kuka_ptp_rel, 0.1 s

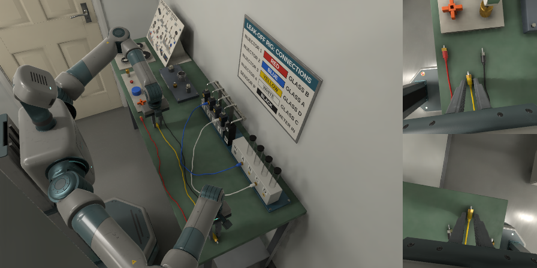R joints 104 72 -113 117 -96 85 -47, 492 -469 25, 0 -14 -99, -100 -3 1, 22. L joints 104 37 -113 125 -90 80 -1, 479 192 25, -1 14 -99, 100 5 0, 22. Torso joints 680. Base. Camera 276 -831 1129, 27 59 -76, 91 -42 -1

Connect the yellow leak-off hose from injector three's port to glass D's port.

R: PTP_REL {A1 -0.22, A2 0.01, A3 -0.03, A4 -0.05, A5 -0.16, A6 -0.18, A7 -0.01}
L: PTP_REL {A1 -0.20, A2 0.00, A3 -0.07, A4 0.03, A5 -0.25, A6 -0.07, A7 0.10}
